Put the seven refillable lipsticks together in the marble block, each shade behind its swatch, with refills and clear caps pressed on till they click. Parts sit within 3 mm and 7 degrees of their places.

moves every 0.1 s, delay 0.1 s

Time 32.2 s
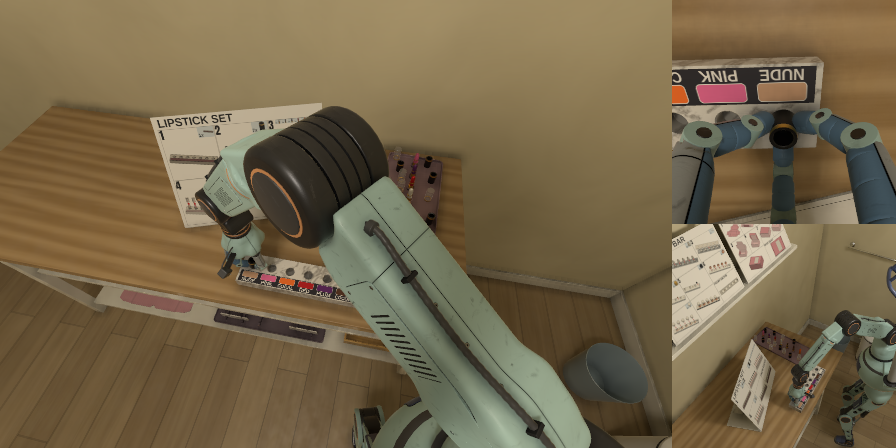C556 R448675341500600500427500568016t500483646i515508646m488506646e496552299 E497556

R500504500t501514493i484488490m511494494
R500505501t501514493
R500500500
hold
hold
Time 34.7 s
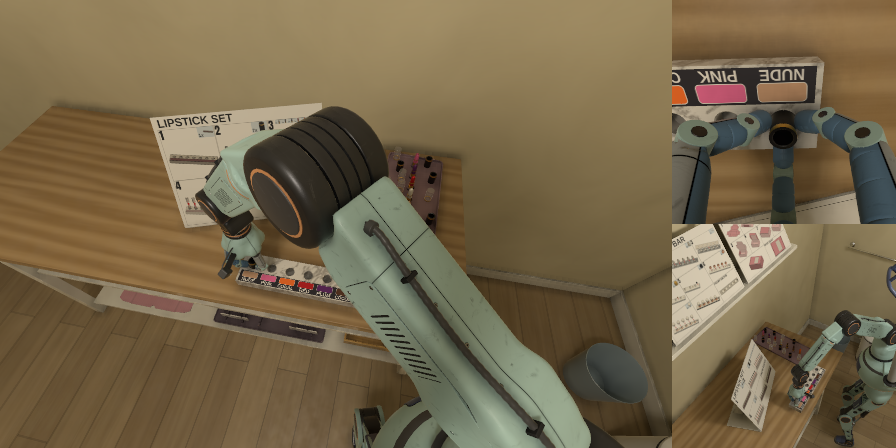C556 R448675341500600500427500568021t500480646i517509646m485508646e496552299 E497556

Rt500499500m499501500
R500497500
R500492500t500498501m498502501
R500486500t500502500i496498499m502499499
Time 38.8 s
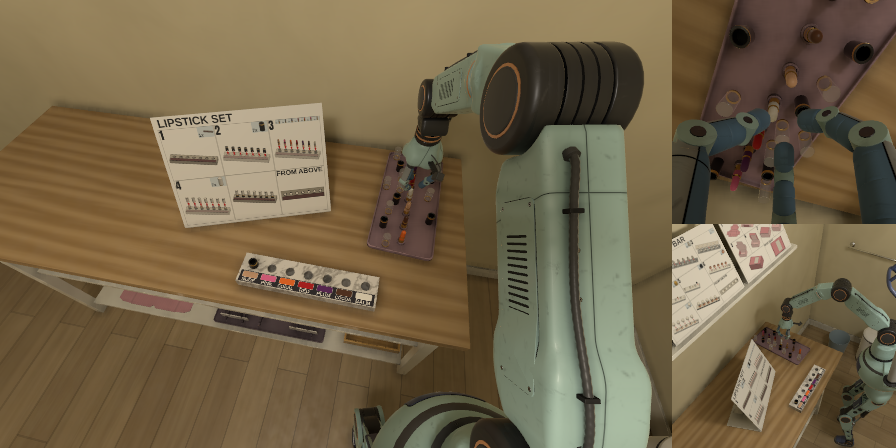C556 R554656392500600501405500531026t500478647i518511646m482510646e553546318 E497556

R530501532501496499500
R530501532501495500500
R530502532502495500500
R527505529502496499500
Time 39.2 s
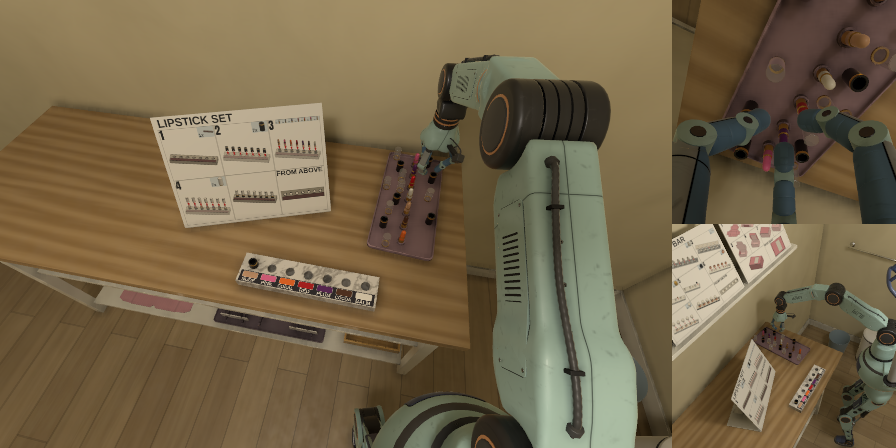C556 R567656406500600501403500524026t500478647i518511646m482510646e559560325 E497556

R518511519
R508518510
R503518504
R500515501
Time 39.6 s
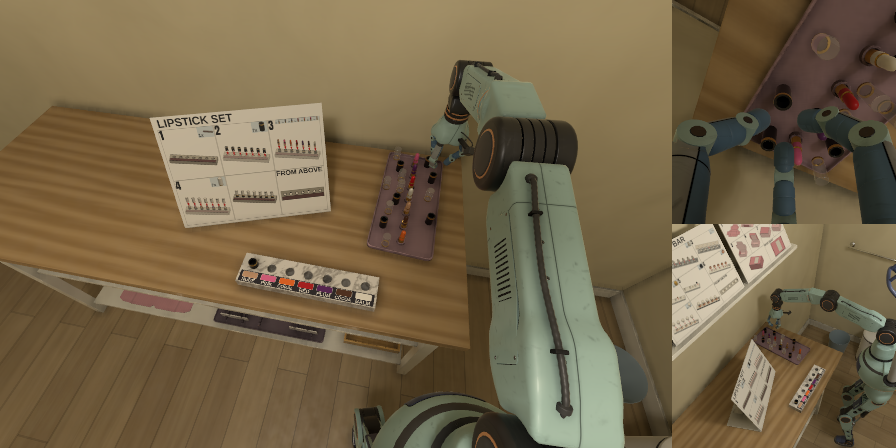C556 R575661415501600503402500521026t500478647i518511646m482510646e564576330 E497556

R500508500
hold
R500500500
hold
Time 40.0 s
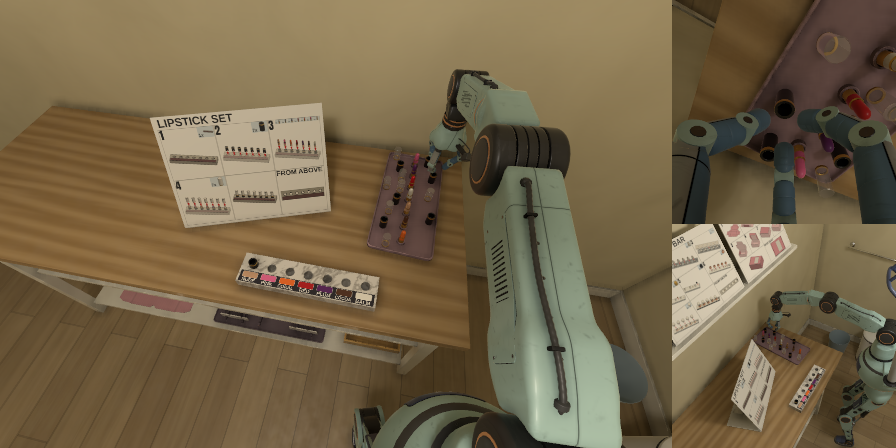C556 R575665415501600503402500521026t500478647i518511646m482510646e564579330 E497556

hold
R500503500
R500506500
R500510500
R500513500
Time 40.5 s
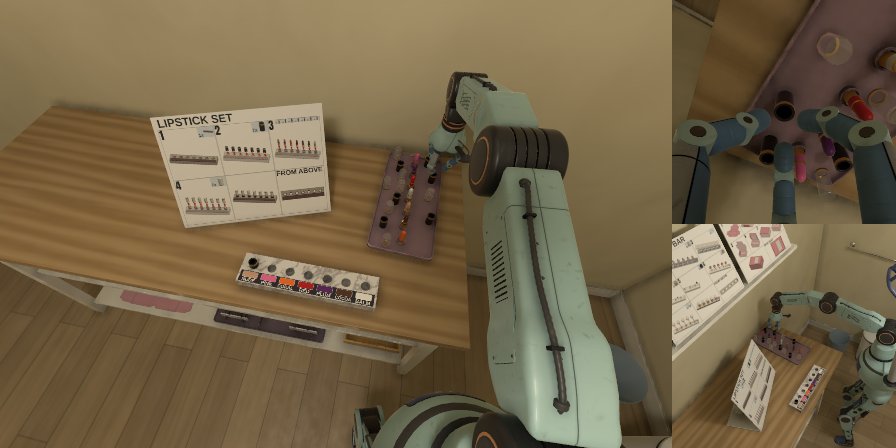C556 R575667415501600503402500521026t500478647i518511646m482510646e564579330 E497556

R500515500
R500515501
R500514500
R500511500
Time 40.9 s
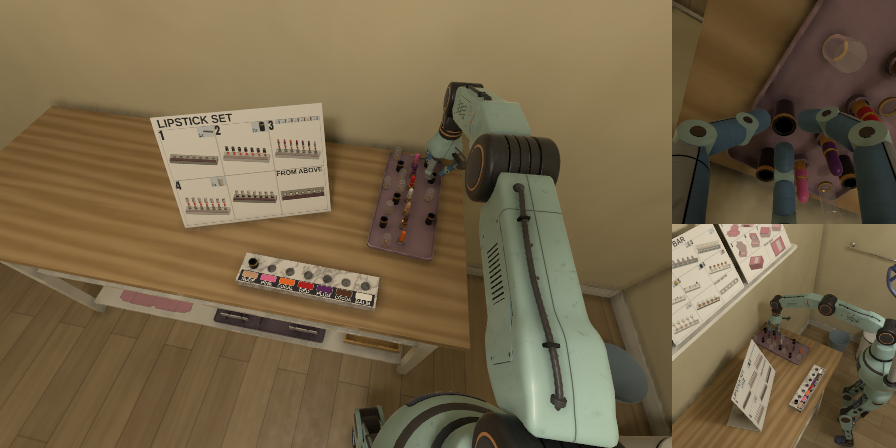C556 R575673415501600503402500521026t500478647i518511646m482510646e564583331 E497556

R500507500
R500504500
hold
hold
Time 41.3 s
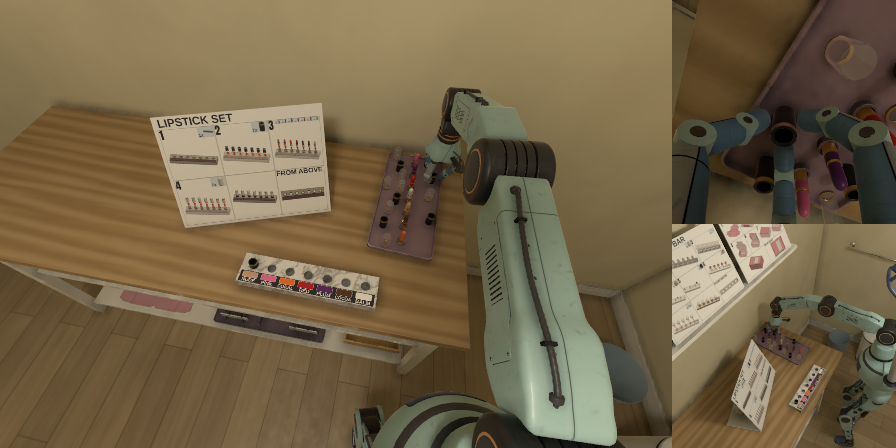C556 R575676415501600503402500521026t500478647i518511646m482510646e564586331 E497556

hold
Rt500505500i497498501m503498501
hold
Rt500506500i496498500m504498500
Rt500506500i495497500m505497500
Rt500501500i497498500m501499500
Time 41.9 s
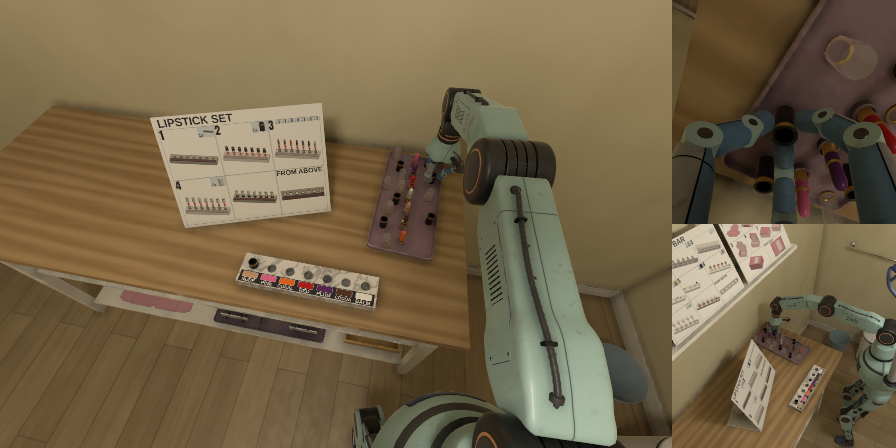C556 R575676415501600503402500521020t500483647i516509647m484509647e564586331 E497556

Rt500505497i493496496m507496496
Rt500509494i487492492m513492492
Rt500514492i483490489m518490489
Rt500513493m516490490
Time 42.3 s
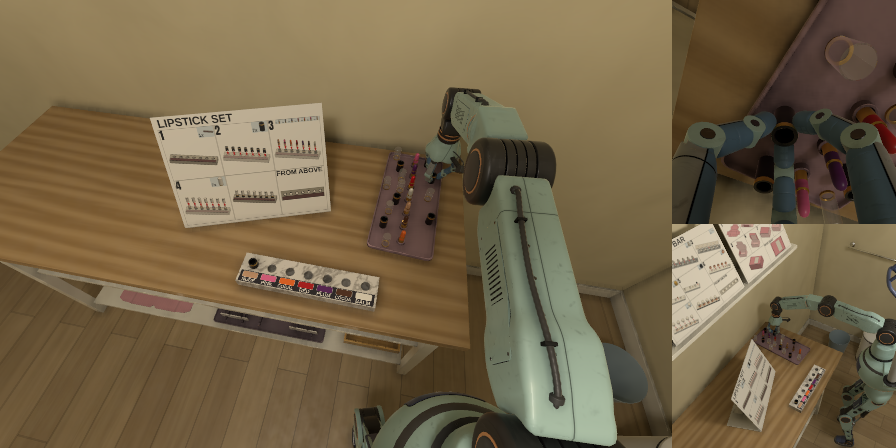C556 R575676415501600503402500521017t500484646i514508647m486508647e564586331 E497556

Rt500512494i484491491
hold
hold
R500494500
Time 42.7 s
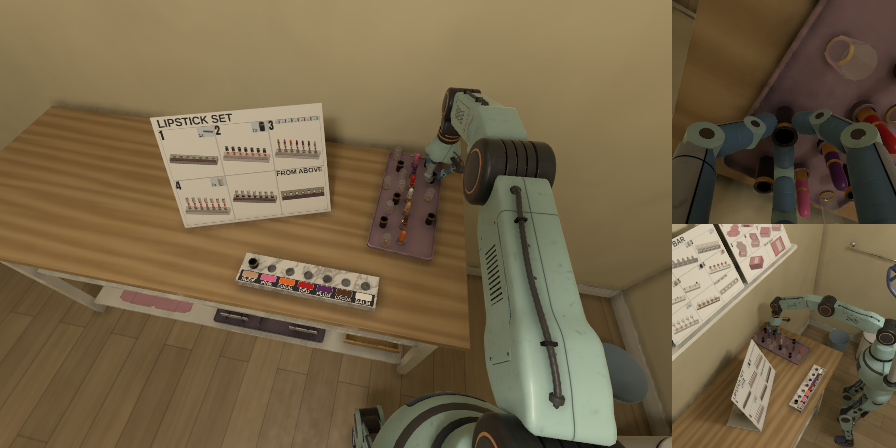C556 R575676415501600503402500521015t500485646i514508646m486508646e564586331 E497556

R500488500
R500480500
R499474500
R498468498
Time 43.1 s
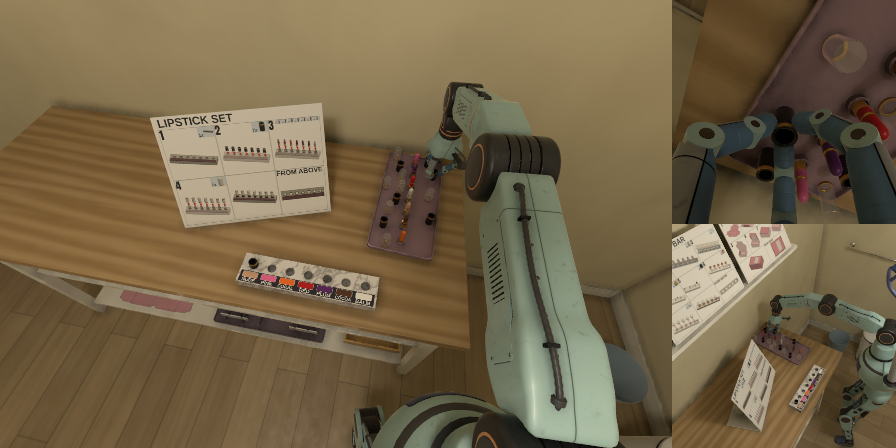C556 R575671415501600503402500521015t500485646i514508646m486508646e564582331 E497556

R496467495
R489473488499501501500
R482484481499503501500
R475492475500505500500
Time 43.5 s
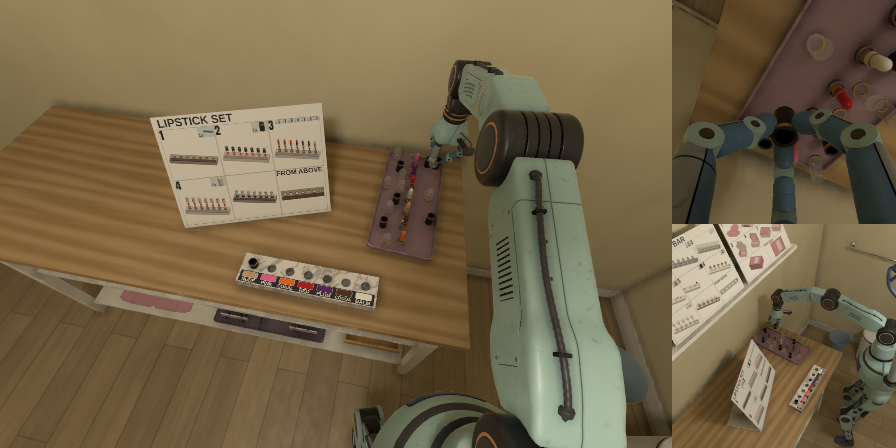C556 R573658413500600503402500521015t500485646i514508646m486508646e562570328 E497556

R470497471500505500500
R469500470499505500500
R469500470499505500500
R469500470499505500500
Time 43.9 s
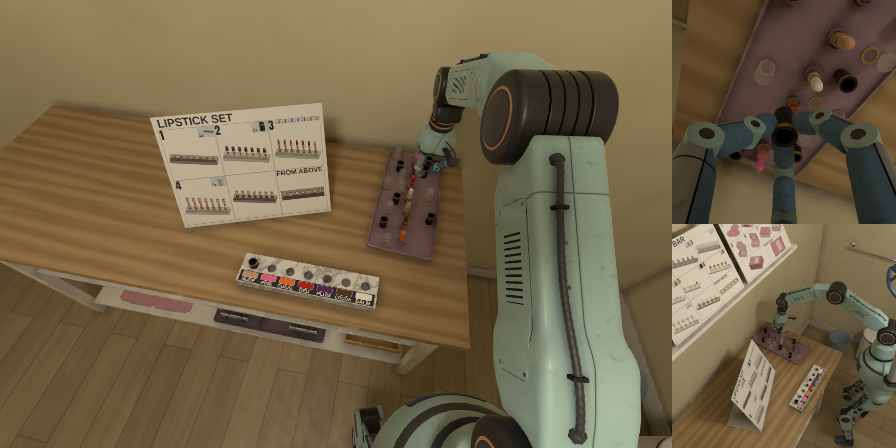C556 R561656401501600503404500528015t500485646i514508646m486508646e556553322 E497556

R469499470499505501500
R469499470499505501500
R469499470500505500500
R469500470500506500500
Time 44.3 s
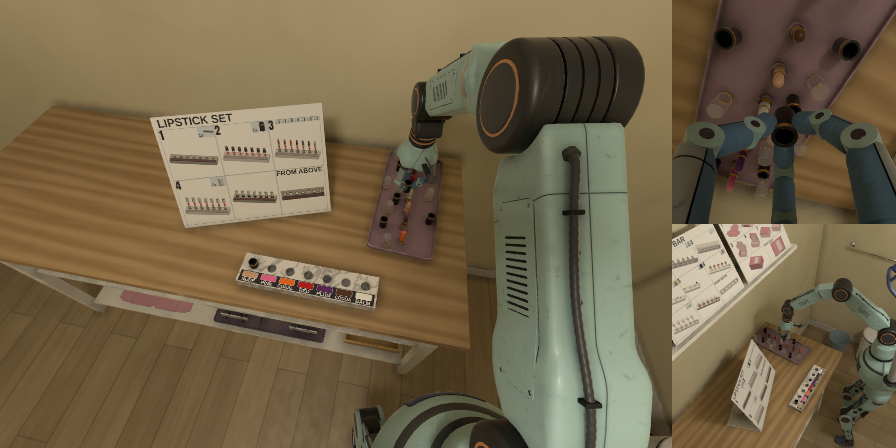C556 R547656388500600503407499536015t500485646i514508646m486508646e549542315 E497556

R469500469499505501500
R469499470499505501500
R469499470499505500500
R469499470499505500500
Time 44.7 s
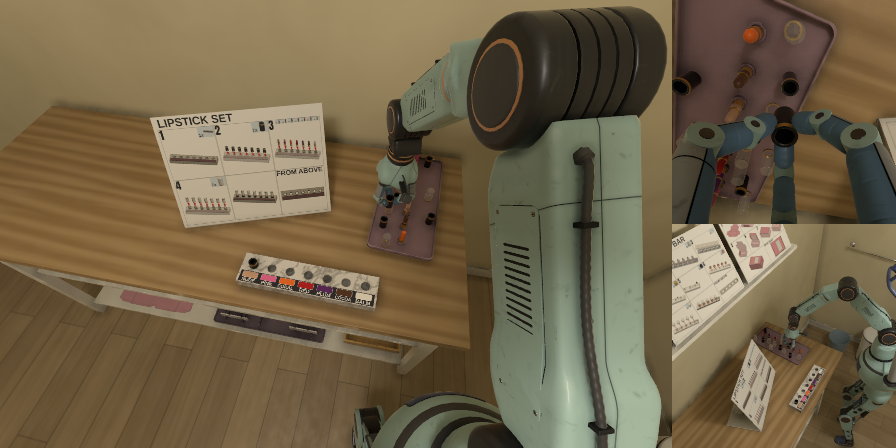C556 R534656374500600503410499543015t500485646i514508646m486508646e543535308 E497556

R469500470499505501500
R468501473500505501500
R466500477500505500500
R463501480499504500500i483492490m515490491
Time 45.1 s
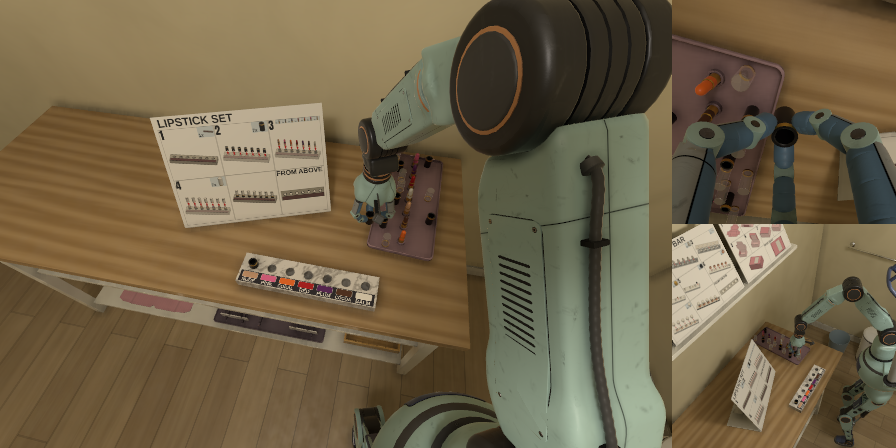C556 R520656362500600503414499550015t500485646i514508646m486508646e536530302 E497556

R461501483499504501500
R461501485499504501500
R460501485500504501500
R460501485500504501500
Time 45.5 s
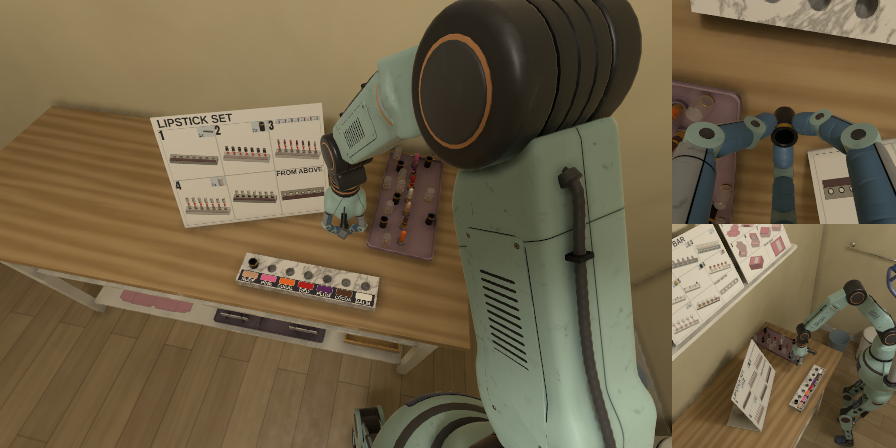C556 R503656353501600502417499556015t500485646i513508646m486507646e528529299 E497556

R460500484500505500500
R460501485499505500500
R459501485499504501500
R460501486500504501500
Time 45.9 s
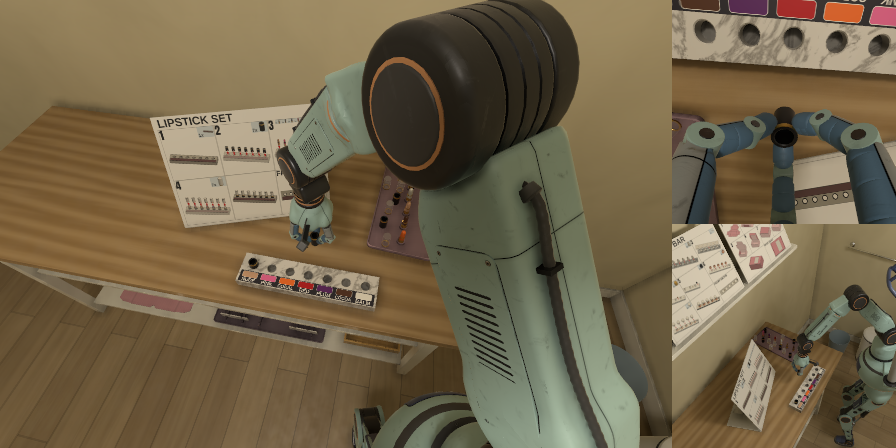C556 R485656347501600502421500562015t500485646i513508646m486507646e519531297 E497556

R461501485500504501500i485491491m516491491
R461502485500504501500
R462504486500504501500
R473511489
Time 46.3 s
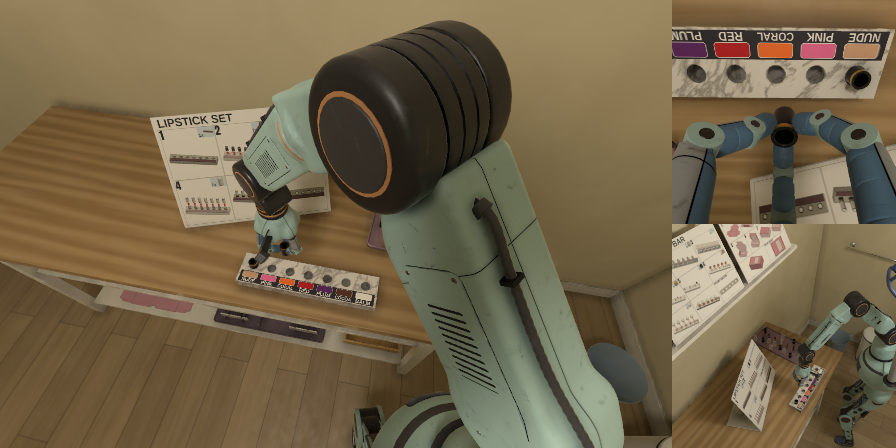C556 R468657340500600502425499566015t500485646i514508646m486507646e510533294 E497556

R483518494500502500500
R493521498
R498519500500500501500
R500514500
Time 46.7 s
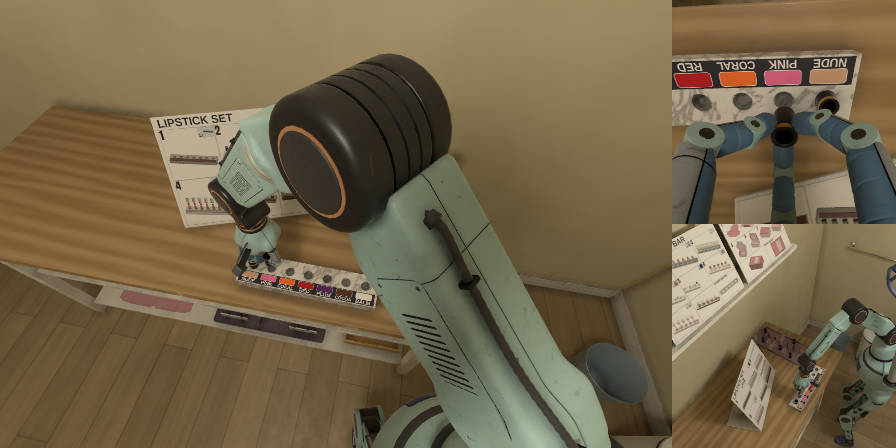C556 R459664337501600502427499569015t500485646i514508646m486507646e504539295 E497556

R501509499
hold
R500501500
hold
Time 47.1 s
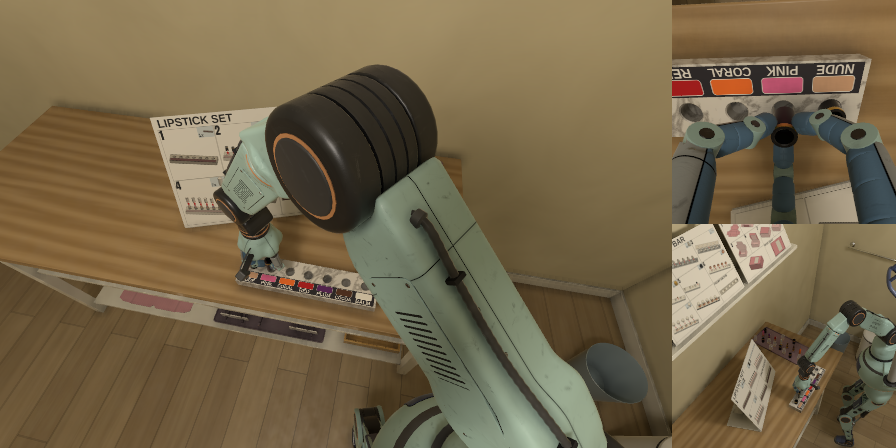C556 R459668337500600502427499569015t500485646i514508646m486507646e503541296 E497556

R500500500
hold
R501502500
R501504499
R501505499
R500505500
